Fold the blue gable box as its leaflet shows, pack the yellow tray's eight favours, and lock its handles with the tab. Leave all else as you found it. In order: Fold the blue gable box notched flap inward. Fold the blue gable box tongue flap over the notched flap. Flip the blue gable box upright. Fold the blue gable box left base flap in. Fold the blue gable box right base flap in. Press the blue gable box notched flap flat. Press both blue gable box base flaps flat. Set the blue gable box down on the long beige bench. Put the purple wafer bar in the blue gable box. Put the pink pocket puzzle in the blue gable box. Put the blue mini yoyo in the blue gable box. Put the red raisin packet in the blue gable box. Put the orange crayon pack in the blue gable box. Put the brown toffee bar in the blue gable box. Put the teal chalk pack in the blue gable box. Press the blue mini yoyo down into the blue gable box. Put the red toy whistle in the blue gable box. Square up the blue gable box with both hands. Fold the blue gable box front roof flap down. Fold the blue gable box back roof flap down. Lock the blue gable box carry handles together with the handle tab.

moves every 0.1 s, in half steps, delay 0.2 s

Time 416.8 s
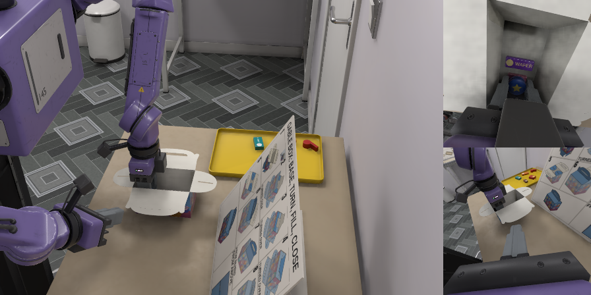C537 R452676432546550574585500447000e374590365 L460706479501600500488500401041e463581525

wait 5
L500486500
L500472500
L500450500e496470528
L501436502
L501428502
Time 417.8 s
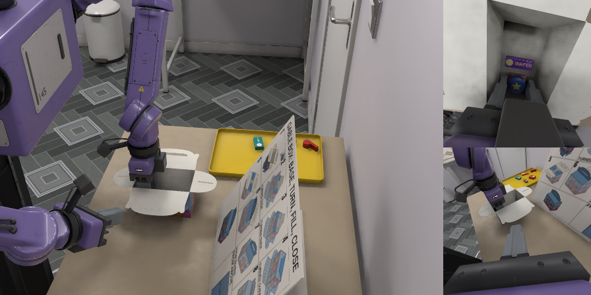C537 R452676432546549574585500447000e374590365 L459704479501600500488500401041e463579527

L501428502e492462543
L504436502
L511446507500502500500
L530456514500508500500
L547464522500514500500
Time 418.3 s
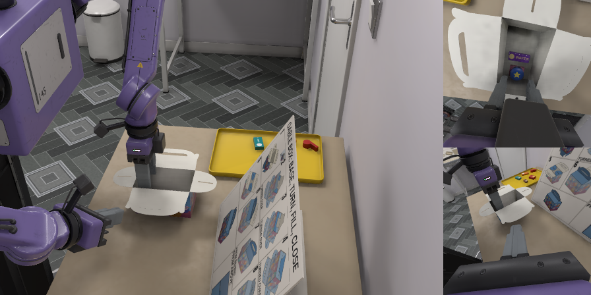C537 R452676432546549574585500447000e374590365 L460690479501600500488500401041e461571535

L570474532500522500500e527514568
L589482541500530500500
L603492547500538500500
L606498549502542499500e531544572
L605502550502544499500
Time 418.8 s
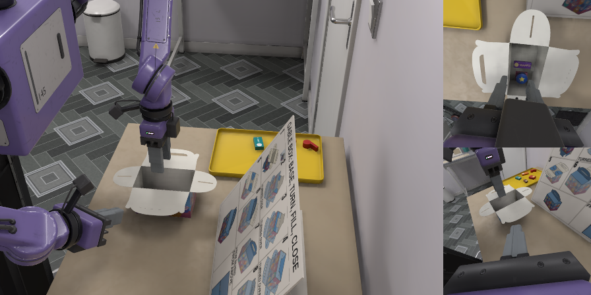C537 R452676432546549574585500447000e374590365 L474684485501600499472500404041e466573549

L601502548502546499500
L597502545502546499500
L594504545500546500500
L593504543500546500500e517546541
L592502541500544500500
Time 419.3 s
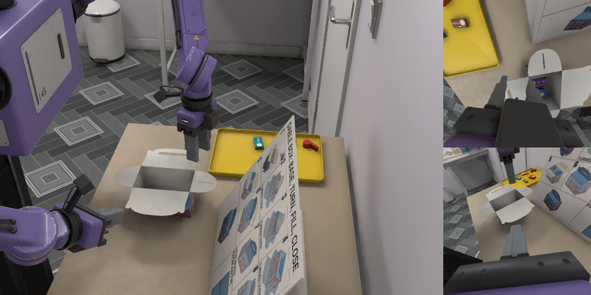C537 R452676433546550574585500447000e374590365 L495684495501600500443500418041e471582561

L590502542502544499500
L589502541501546497500e512544526
L590502542499546498500
L593502543500546500500
L600504546500546500500
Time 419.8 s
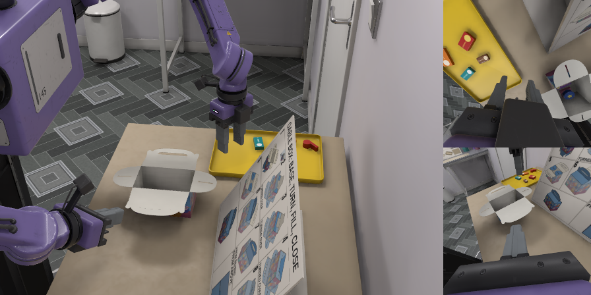C537 R452676432546550574585500447000e374590365 L511684502501600499422500438041e473592567

L603510547500544500504
L603518547501542497500e514558491
L596528544501538497500
L583538538501532497497
L564548531499526498500
